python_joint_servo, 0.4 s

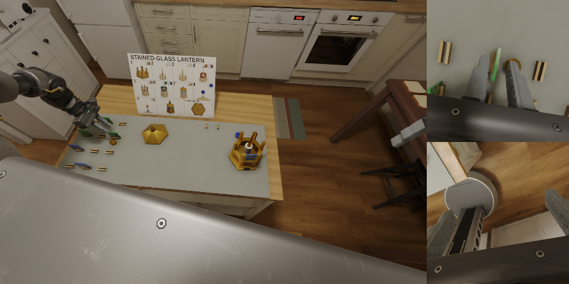R joints -26 135 30 127 -60 28 157, 403 -377 433, 0 0 -100, 0 -100 0, 110. L joints 78 65 -125 56 -42 43 -168, 439 612 98, 7 -40 -91, -99 -16 0, 22. Torso joints 871. Base. Head 15 59. Camera 115 18 751, 49 13 -86, 26 -97 0
right.servo_j([-0.447, 2.359, 0.520, 2.221, -1.056, 0.492, 2.736])
right.gripper.move(0.110)
left.servo_j([1.359, 1.131, -2.175, 0.978, -0.733, 0.742, -2.925])
left.gripper.move(0.022)
torso.move(0.871)
base.move(0.000, 0.000, 0.000)
head.move(0.260, 1.033)

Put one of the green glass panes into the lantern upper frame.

right.servo_j([-0.448, 2.360, 0.520, 2.220, -1.055, 0.492, 2.736])
left.servo_j([1.312, 1.110, -2.164, 0.946, -0.699, 0.753, -2.911])
head.move(0.258, 1.033)
